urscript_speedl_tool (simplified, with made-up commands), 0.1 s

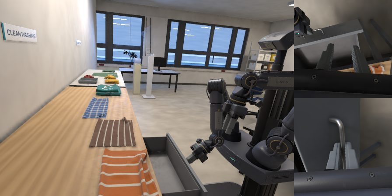R 274 615 822, -75 64 -16, 63 77 13, 8. L 373 306 654, -17 99 -3, -14 -6 -99, 34. Base. Camera 1318, 2 28 96, 100 -7 0

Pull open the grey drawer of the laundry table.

right: speedl(in_tool([0.000, 0.022, -0.027, 0.00, 0.00, 0.00]), a=5)
right: rq_move(255)
left: speedl(in_tool([0.000, 0.000, 0.000, 0.00, 0.00, 0.00]), a=5)
left: rq_move(177)
set_base([0.000, 0.000, 0.00])
